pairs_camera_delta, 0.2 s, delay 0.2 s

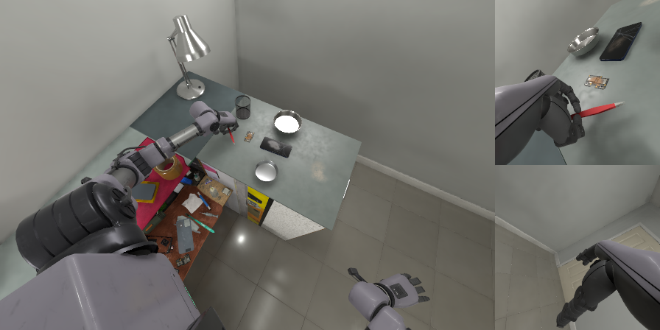R 520 429 625, 51 56 66, 82 -54 -18, 96, tips 15 -12 123, 26 105 124, 5 106 125, -16 106 122, -40 102 103. L -90 -170 907, 1 43 90, -81 53 -25, 0, tips 15 -37 108, 21 -54 109, 5 -45 64, -12 -42 57, -28 -39 52. Base. Camera 967, 0 -44 -90

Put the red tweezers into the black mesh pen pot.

R: thumb thumb_x=+0 thumb_y=+0 thumb_z=+0 index index_x=+0 index_y=+0 index_z=+0 middle middle_x=+0 middle_y=+0 middle_z=+0 ring ring_x=+0 ring_y=+0 ring_z=+0 | L: position x=+9 y=-53 z=-54 rotation rx=+14.4 ry=-7.9 rz=+2.5 grip=+1 thumb thumb_x=+1 thumb_y=-3 thumb_z=-2 index index_x=+0 index_y=+3 index_z=-2 middle middle_x=+0 middle_y=+0 middle_z=+1 ring ring_x=+0 ring_y=+0 ring_z=+0 little little_x=+0 little_y=+0 little_z=+0 | base forward=+0 left=+0 turn_left=+0.0
